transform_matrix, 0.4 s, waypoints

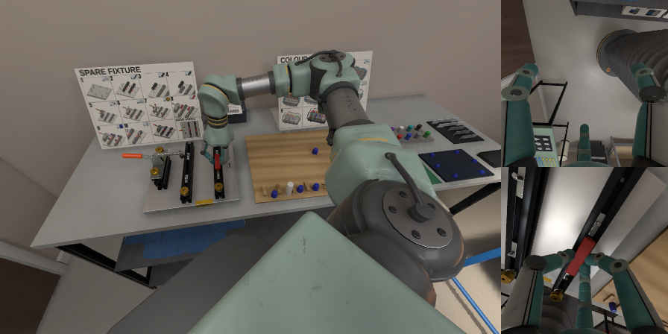R 485 -282 66, 0 8 -100, -59 -81 -7, 12, tips 0 -25 147, 8 4 146, -6 5 147. L 307 333 323, 0 0 -100, 0 -100 0, 142, tips 0 82 147, 71 -41 147, -71 -41 147. Base. Head -43 49. Camera 82 -53 548, 48 -45 -75, -68 -74 0
right matrix: 0.809 -0.588 0.003 0.485 -0.587 -0.806 0.083 -0.282 -0.047 -0.068 -0.997 0.066; gripper: 0.012; thumb: 0.000 -0.025 0.147; index: 0.008 0.004 0.146; middle: -0.006 0.005 0.147
left matrix: 1.000 0.003 -0.001 0.307 0.003 -1.000 -0.002 0.333 -0.001 0.002 -1.000 0.323; gripper: 0.142; thumb: 0.000 0.082 0.147; index: 0.071 -0.041 0.147; middle: -0.071 -0.041 0.147
base: 0.000 0.000 0.000
head: -0.744 0.851

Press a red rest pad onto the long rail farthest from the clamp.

right matrix: 0.808 -0.589 0.002 0.485 -0.587 -0.805 0.083 -0.283 -0.047 -0.068 -0.997 0.059; gripper: 0.000; thumb: 0.000 -0.013 0.143; index: 0.005 -0.001 0.144; middle: -0.003 -0.003 0.143
left matrix: 1.000 0.002 0.000 0.307 0.002 -1.000 -0.002 0.333 0.000 0.002 -1.000 0.323
